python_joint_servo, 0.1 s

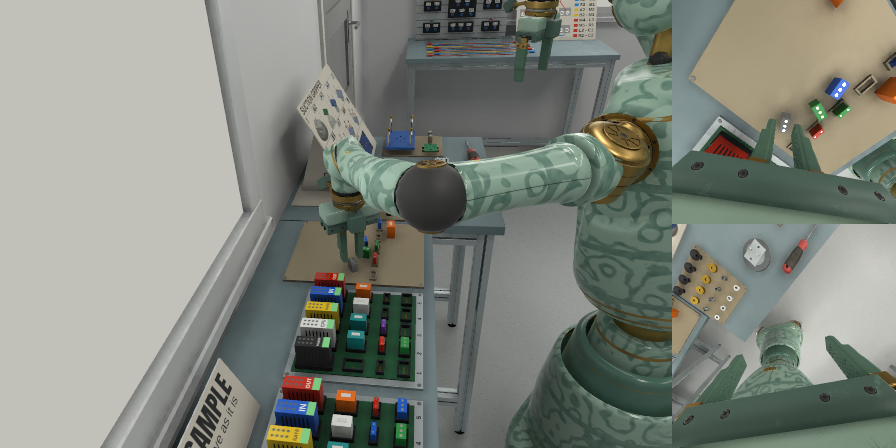R joints 142 35 -92 111 -93 120 -143, 393 -123 304, 0 0 -100, 0 -100 0, 110. L joints 125 73 -123 104 121 -92 32, 470 425 41, 0 0 -100, -40 -91 0, 23. Torso joints 234. Base. Camera -103 999 621, 62 -58 -53, -71 -70 -6
right.servo_j([2.478, 0.603, -1.605, 1.929, -1.632, 2.102, -2.500])
right.gripper.move(0.110)
left.servo_j([2.174, 1.281, -2.145, 1.818, 2.105, -1.608, 0.563])
left.gripper.move(0.023)
torso.move(0.234)
base.move(0.000, 0.000, 0.000)

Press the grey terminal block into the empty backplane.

left.servo_j([2.173, 1.283, -2.145, 1.818, 2.102, -1.605, 0.564])
